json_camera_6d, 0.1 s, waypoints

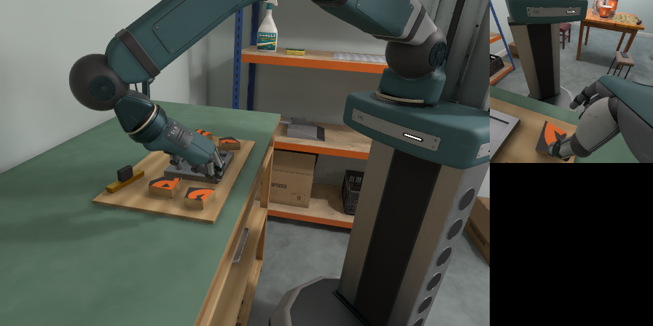R -88 14 615, -1 51 86, 95 27 -15, 43, tips 15 7 125, 15 86 126, 6 44 74. Base. Camera 378, 5 -90 -42
{"arm": {"position": [-0.088, 0.014, 0.615], "rotation": [0.311, -0.816, 0.486, 0.950, 0.274, -0.149], "gripper": 0.043, "thumb": [0.015, 0.007, 0.125], "index": [0.015, 0.086, 0.126], "middle": [0.006, 0.044, 0.074]}, "base": [0.000, 0.000, 0.000]}

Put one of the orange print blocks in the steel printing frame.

{"arm": {"position": [-0.092, 0.017, 0.630], "rotation": [0.250, -0.827, 0.504, 0.968, 0.196, -0.160], "gripper": 0.042, "thumb": [0.015, 0.007, 0.125], "index": [0.015, 0.086, 0.126], "middle": [0.006, 0.044, 0.074]}, "base": [0.000, 0.000, 0.001]}
